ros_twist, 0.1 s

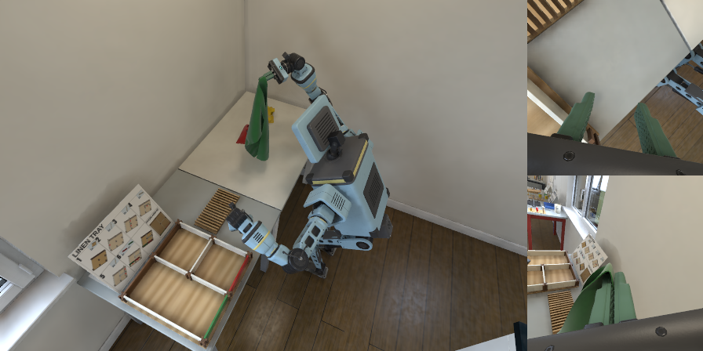R 586 -10 1427, 49 85 -18, 80 -35 49, 2. L 401 503 956, 3 -37 -93, -77 -60 21, 50. Base. Camera 46 1110 2191, 26 -59 -77, -89 -45 4

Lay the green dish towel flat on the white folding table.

right_twist: {linear: {x: 0.000, y: 0.000, z: 0.000}, angular: {x: 0.00, y: 0.00, z: 0.00}}
right_gripper: {position: 0.000}
left_twist: {linear: {x: 0.078, y: -0.072, z: -0.034}, angular: {x: -0.64, y: -0.10, z: -0.30}}
left_gripper: {position: 0.050}
cmd_vel: {linear: {x: 0.000, y: 0.000}, angular: {z: 0.00}}
